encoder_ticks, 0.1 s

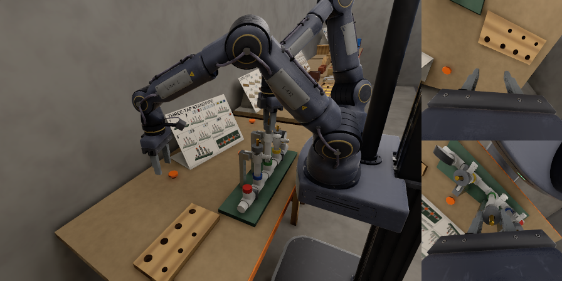R joints -55 30 -7 111 -12 55 8, 304 42 268, 0 0 -100, -74 67 0, 38. L joints 14 34 -10 73 -14 66 1, 522 418 241, 0 0 -100, -30 95 -1, 56. Torso joints 596. Base. Camera 19 824 628, 53 -72 -45, -83 -55 -9
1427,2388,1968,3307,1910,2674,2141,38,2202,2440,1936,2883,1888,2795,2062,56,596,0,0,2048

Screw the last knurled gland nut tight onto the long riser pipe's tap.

1370,2395,1893,3305,1958,2669,2409,28,2202,2440,1936,2883,1888,2794,2062,56,596,0,0,2048
